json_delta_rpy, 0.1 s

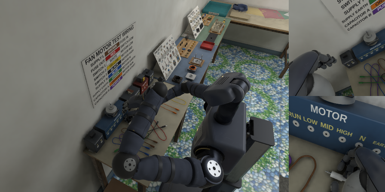R 600 -163 -3, 4 42 -90, 99 -11 0, 13, tips 18 27 107, 17 68 108, 6 44 74, -10 40 66, -21 39 60. L 438 51 447, 0 0 -100, -100 0 0, 96, tips 15 12 123, 21 -106 124, 4 -106 125, -13 -107 122, -28 -104 102. Camera 187 613 1166, 25 -66 -70, -93 -37 1

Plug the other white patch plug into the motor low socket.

{"right": {"grip": 0.12, "index": {"index_x": 0.0, "index_y": -0.9, "index_z": -0.2}}}
